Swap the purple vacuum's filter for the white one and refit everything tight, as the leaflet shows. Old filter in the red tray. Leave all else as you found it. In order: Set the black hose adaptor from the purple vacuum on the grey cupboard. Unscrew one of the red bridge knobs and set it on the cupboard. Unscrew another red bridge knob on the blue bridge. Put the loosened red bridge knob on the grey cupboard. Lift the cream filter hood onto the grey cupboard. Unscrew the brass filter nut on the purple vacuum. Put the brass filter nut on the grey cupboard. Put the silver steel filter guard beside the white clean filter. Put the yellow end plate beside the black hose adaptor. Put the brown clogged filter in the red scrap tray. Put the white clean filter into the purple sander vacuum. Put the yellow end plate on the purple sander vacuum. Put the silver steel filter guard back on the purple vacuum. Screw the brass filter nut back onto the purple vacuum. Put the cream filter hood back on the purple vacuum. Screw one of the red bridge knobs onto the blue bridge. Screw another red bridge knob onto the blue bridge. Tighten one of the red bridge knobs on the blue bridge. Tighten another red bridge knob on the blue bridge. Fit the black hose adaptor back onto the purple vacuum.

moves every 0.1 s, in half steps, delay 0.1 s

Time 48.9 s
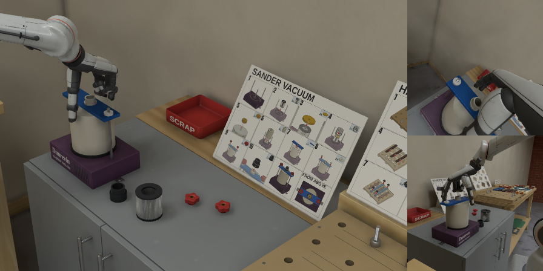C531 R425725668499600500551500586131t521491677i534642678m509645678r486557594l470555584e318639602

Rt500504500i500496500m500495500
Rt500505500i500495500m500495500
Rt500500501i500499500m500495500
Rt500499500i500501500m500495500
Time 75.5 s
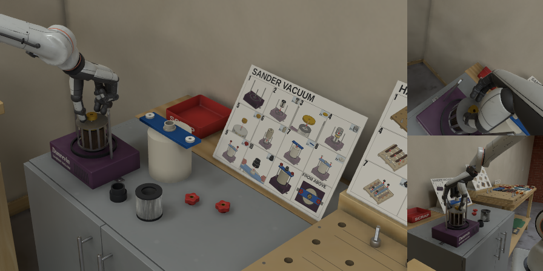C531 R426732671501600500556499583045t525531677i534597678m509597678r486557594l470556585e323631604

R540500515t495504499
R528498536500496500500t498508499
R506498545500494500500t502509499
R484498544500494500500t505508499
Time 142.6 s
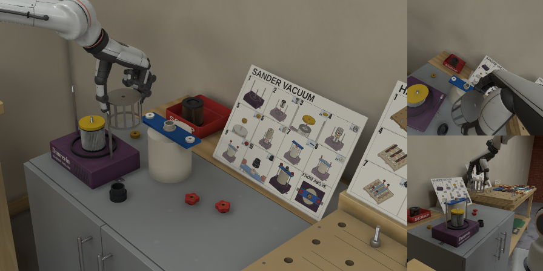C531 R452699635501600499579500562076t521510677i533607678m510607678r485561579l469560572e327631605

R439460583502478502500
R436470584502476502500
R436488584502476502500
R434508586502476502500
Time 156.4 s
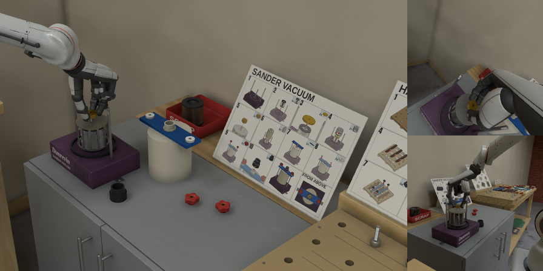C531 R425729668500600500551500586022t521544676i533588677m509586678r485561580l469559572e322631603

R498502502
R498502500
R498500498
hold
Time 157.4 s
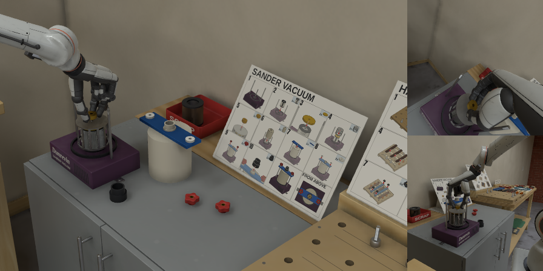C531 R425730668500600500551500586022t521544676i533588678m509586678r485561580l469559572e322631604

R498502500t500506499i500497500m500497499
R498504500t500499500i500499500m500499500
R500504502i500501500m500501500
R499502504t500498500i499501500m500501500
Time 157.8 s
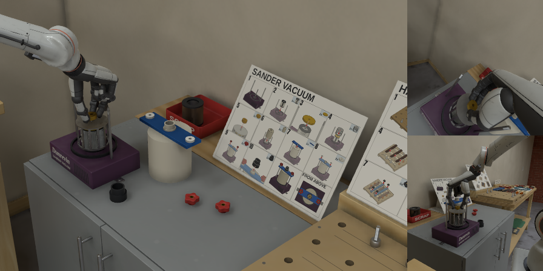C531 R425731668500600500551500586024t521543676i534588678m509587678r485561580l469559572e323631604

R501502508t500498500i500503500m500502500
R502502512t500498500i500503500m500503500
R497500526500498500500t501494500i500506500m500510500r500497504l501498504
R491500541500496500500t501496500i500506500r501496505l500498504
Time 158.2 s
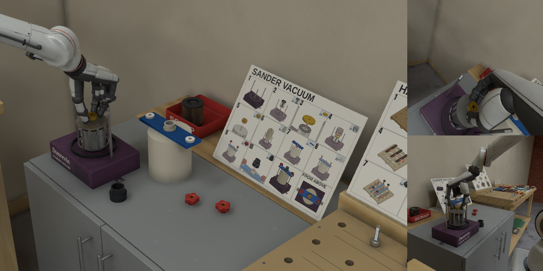C531 R425732670500600500551501586033t520536677i533592678m509589678r485561580l469559572e324631604

R499500550502496500500t502499499m500506500r500497509l501497508
R518498545502496498500t502504499r500499507l500499505
R535498529502494498500t500507499r500500506l500500504
R543498510502494498500t496509499l501500502
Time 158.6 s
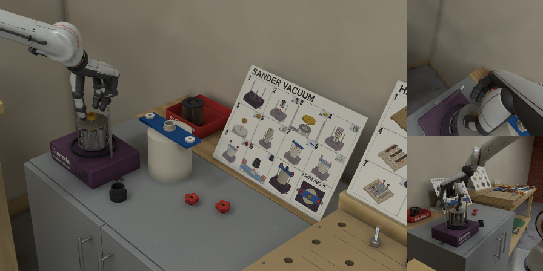C531 R425732679499600499549501587049t526527677i534597678m509597678r486557589l469556580e328631606

R540498485500494498500t492507499r500500503l501500502
R529498463500494498500t488502500l501500502
R506500452502494498500t489495501r500500502l500500502
R484502453502494500500t492489502
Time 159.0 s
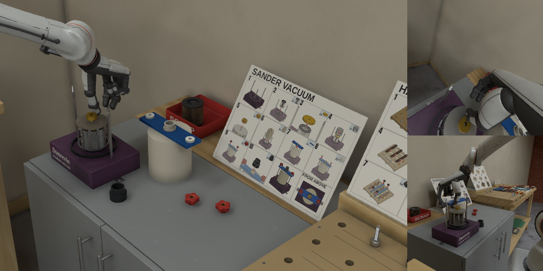C531 R433731678500600499546501589030t524546674i534597678m509597678r486557593l470556583e334631608

R464502467500494500500t498486502l501499501
R453502486500494500500t502487502
R456498512500494500500t506491502
R468498532t508496501
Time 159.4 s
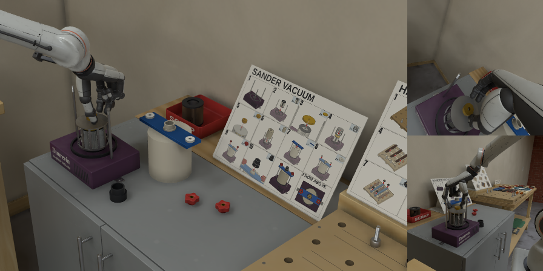C531 R428732671500600500542499591043t513532676i534597678m509597678r486557594l470555584e328631606

R493500541498496502500t507501500
R510500544500494502500t506506500
R530498532502494500500t503510499
R541498513502494498500t498513499
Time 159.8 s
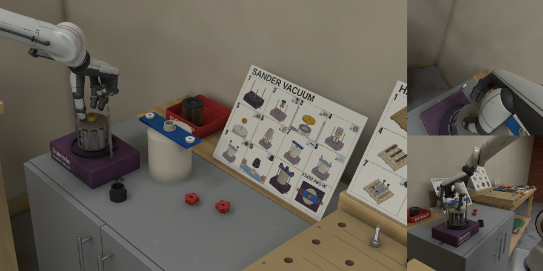C531 R424732679499600499538501592053t525523678i534597678m509597678r486557594l470555584e330631607

R542498489t493512499
R534500468500494498500t489505499
R512500453500492500500t488498500
R490502450500492500500t491491501
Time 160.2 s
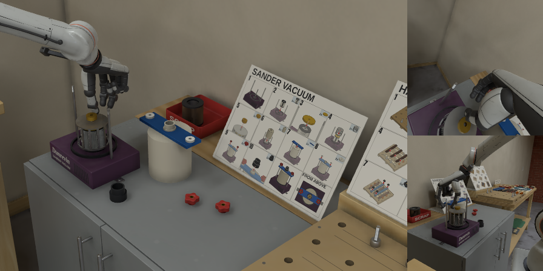C531 R431731679500600500536500593030t526545675i534597678m509597678r486557594l470555584e336631609

R469502464t496486503
R454502480500496500500t501484503
R453500506500494500500t506488502
R464500528500494500500t509495501
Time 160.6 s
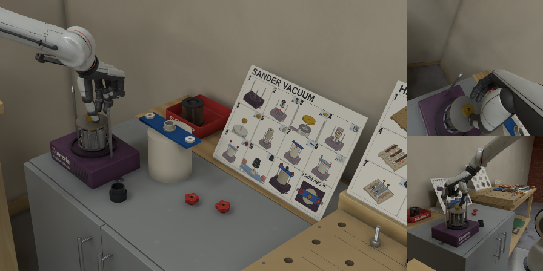C531 R427732672500600500531500595042t512534676i534597678m509597678r486557594l470555584e331631607

R484500542500496502500t508501501
R504498545500496502500t507506500
R526498536502494500500t504510499
R538500521502494500500t499513499
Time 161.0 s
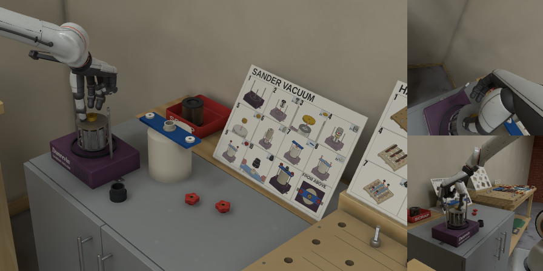C531 R423732679500600499528501596054t525522678i534597678m509597678r486557594l470555584e331631607

R531498508t493512498
Rt490509499
Rt489503499
Rt492499500
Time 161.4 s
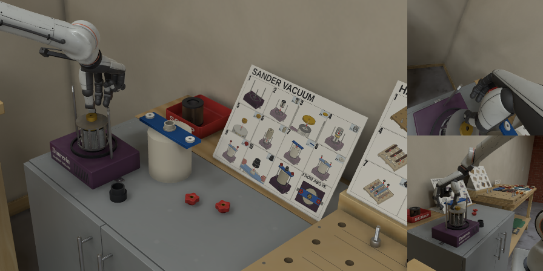C531 R428732682499600500526501597036t526539676i534597678m509597678r486557594l470555584e337631610

R501500494t494497500
R510500483500498498500t497496500
R520500470500496498500t499495501
R511500459500494500500t500492502
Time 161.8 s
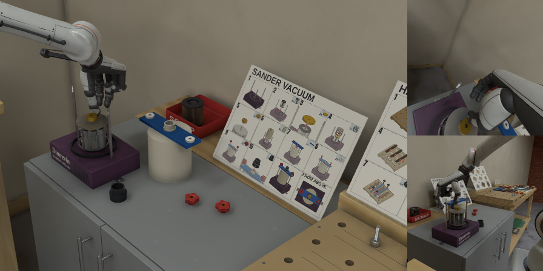C531 R430731680500600500525500597034t518542675i534597678m509597678r486557594l470555584e338632610

R492500455500494502500t501490502
R471500462500496502500t503489502
R456500478500496500500t505491501
R453500502500496500500t507495501
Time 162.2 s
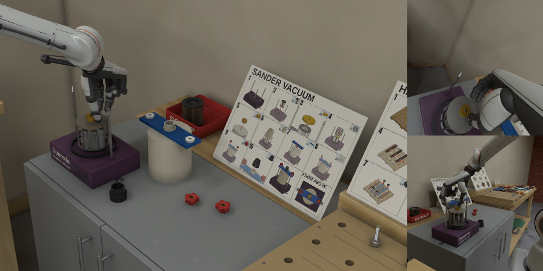C531 R429732673500600500521500598042t515534676i534597678m509597678r486557594l470555584e336631608

R458498525500496502500t507500500
R480498542500494502500t504503500
R502500547500494500500t502505500
R523500539500496500500t500507500
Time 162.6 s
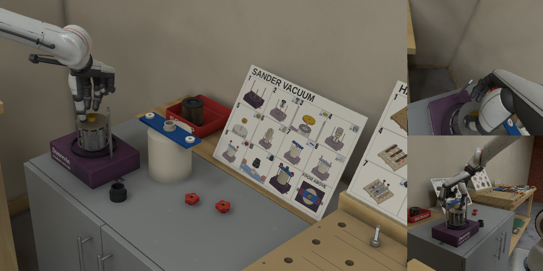C531 R421732678500600500517500599049t525527677i534597678m509597678r486557594l470555584e333631608

R539500523500496500500t497508499
R547498498500494500500t494506499
R542498473502494498500t491501499
R522500453502494498500t492497500
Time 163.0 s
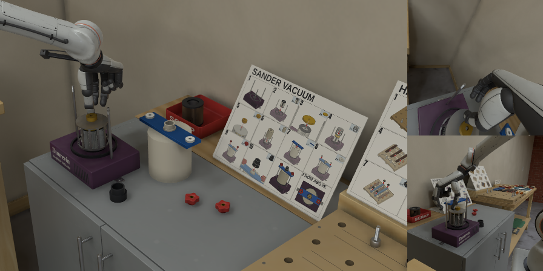C531 R427732682499600499515501599036t527539676i534597678m509597678r486557594l470555584e340632611

R499502445500494500500t494493501
R474500452500494500500t498489502
R458500470500496500500t502489502
R450500495500496500500t506492502
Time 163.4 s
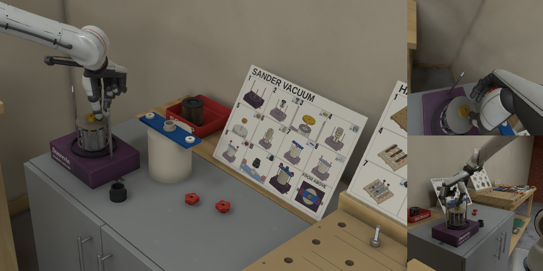C531 R429732673500600500510500599038t514538676i534597678m509597678r486557594l470555584e339632609

R455500520500496502500t507497501
R474498541498494502500t505501500
R495498550t504505500
R521500543500496500500t501506499
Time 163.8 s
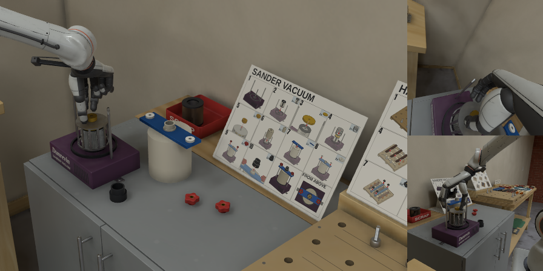C531 R420732677500600499506501600050t524526678i534597678m509597678r486557594l470555584e335631609

R537500527502494500500t498509499
R546498502t494508499
R548498476t489504499
R534498456t486500500
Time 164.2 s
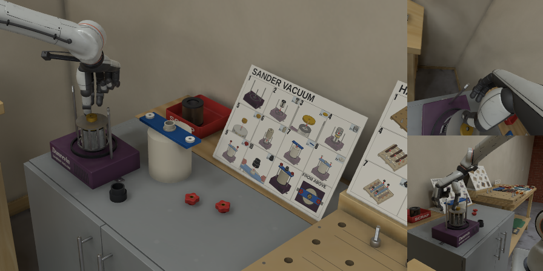C531 R425732682499600499504501600039t533537677i534597678m509597678r486557594l470555584e341632611

R507502444t490493501
R483500445t491484503
R471500448t490472505
R476498454498490498500t494461508
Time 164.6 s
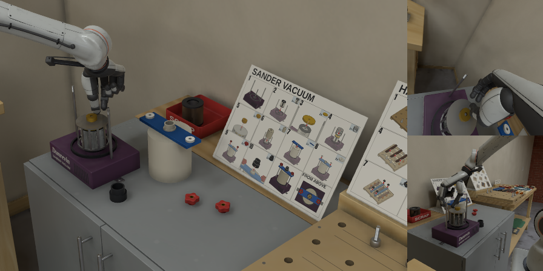C531 R428732675499600501504499600012t520563669i534597678m509597678r486557594l470555584e341632610

R487494460498482500500t498449511
R495494463496480501500t503440512
R499492466496484499500t506432512
R499492466496490499500t510429511
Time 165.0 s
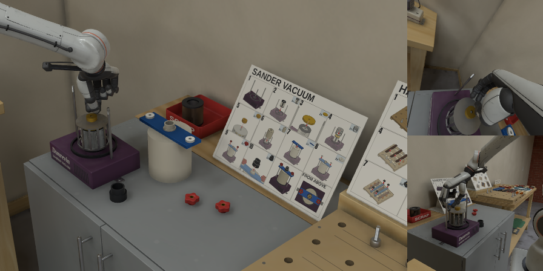C531 R425733673500600502493498600005t511571665i534597678m509597678r486557594l470555584e341632610

R497494465t514431510
Rt521444506
Rt506513501
Rt499531501
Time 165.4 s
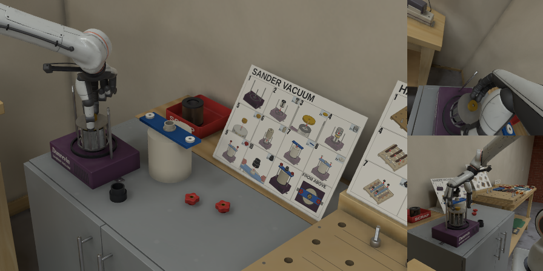C531 R425732668500600500488500599075t525501677i534597678m509597678r486557594l470555584e341632609

Rt496530500
Rt497516499
Rt499504499i500497500m500497500
Rt500505499i500495500m500495500
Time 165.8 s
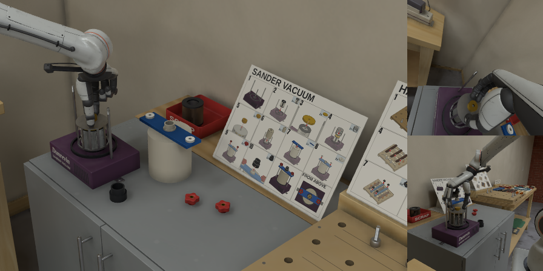C531 R425732669500600500488500599042t522533677i534597678m509597678r486557594l470555584e341632609

Rt500505500i500495500m500495500
Rt500505500i500495500m500495500
Rt500504500i500495500m500495500
Rt500505500i500495500m500495500
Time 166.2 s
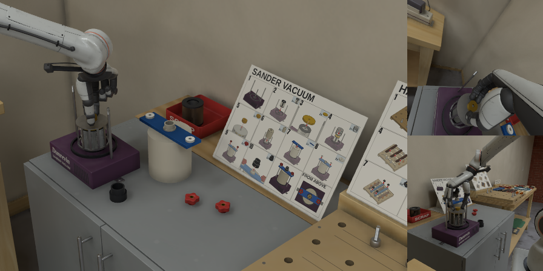C531 R425732669500600500488500599031t522539677i534591678m509592678r486557594l470555584e341632609

Rt500505500i500495500m500495500
Rt500501500i500499500m500499500
Rt501510497i499495498m500495497r500500498l500500499
Rt502521493i498491496m500491495r500500496l500500497
Rt502529490i498486495m500487494r500500496l501500496
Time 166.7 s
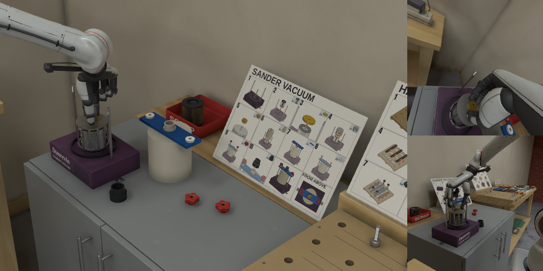C531 R425732669500600500488500599024t522542677i534587678m509587678r486557594l470555584e341632609

Rt502527491r500500496l501501496
Rm499487495r500500496l501501496
Rr500500496l501501497
R498498500500504500500r500501496l500501497
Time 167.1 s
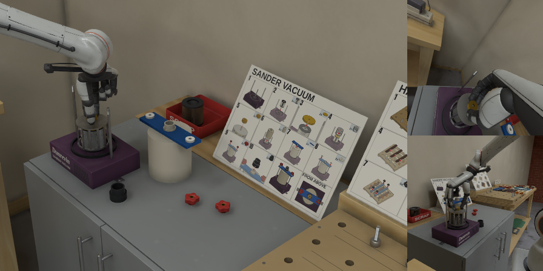C531 R425732668500600500488500599020t522544676i534586677m508586677r486557587l470556578e342632609

R500498500500522500500t503527491r500501496l500501497
R500498500500540500500
R500498500500548498500r499501496l500501497
R500498500500552498500
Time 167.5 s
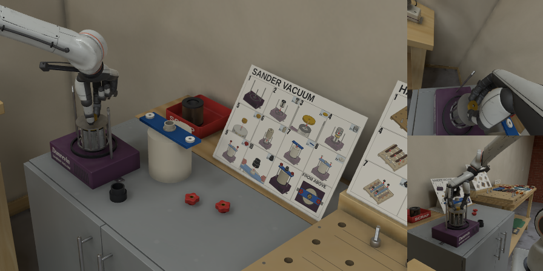C531 R425732668499600500504500600020t519544676i535585677m508586677r486558583l470557575e337631608

R500498500498552498500t509527491r499502498l500501498
R502498500498550498500
R500498500500538498500t514527491r500502499l500501499
R500498500500526498500
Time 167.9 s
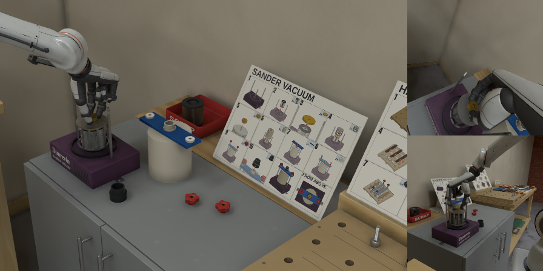C531 R425732669499600500539501592020t514545676i534584677m508587678r486559581l469559573e327631605

R498498500500520498500
R498498502498518498500t516527491i496488496r500501499
R496498501498516500500
R498498502498518500500t517527491i496487495
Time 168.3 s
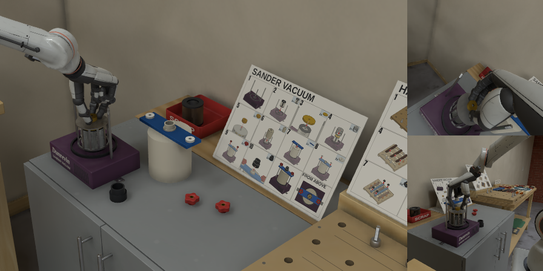C531 R425732668500600500555500584019t514545675i534585677m508585677r486561580l469559572e322631603

R500500500500496500500
hold
R500500500500496500500
hold
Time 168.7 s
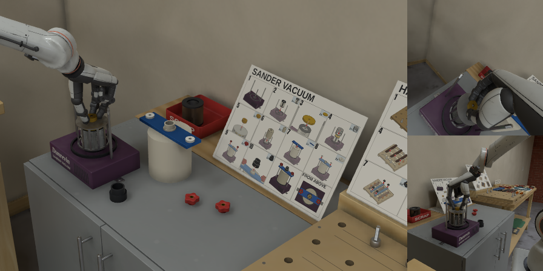C531 R425732669500600500554500584019t523545676i534586677m508585677r486561579l469559572e322631604

hold
R500498500t505519494i498490497m500492496
R500496500t501506499i499497499m500498499
R500494500t500499500i500501500m500501500
R500490500t500499500i500501500m500501500
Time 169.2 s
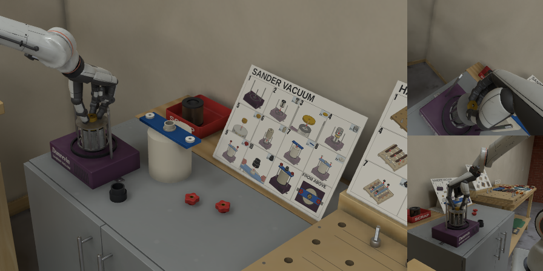C531 R425732669500600500555500584021t523544676i534586678m508586678r486561579l469559572e322631603

R500478500t501499500i500502500m500502500
R500462498t500499500i500502500m500502500
R506440497t500494500i500506500m500508500r500499502l500499502
R519424496t499498500i500503500m501504500r500498506l501498505
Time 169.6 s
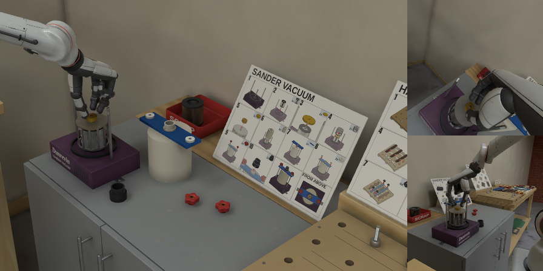C531 R425726668500600500555500584026t523542676i534589678m508589678r486561579l469559572e320631603

R543422492500498500500t499494500i500508500m501508500r500498505l502496506
R566434487t499490500i500512500m501511500r500498509l501498507
R587454483500498502500t499485500i500516500m500516500
R597474483t499483500i500517500m500517500r500499507l500500505
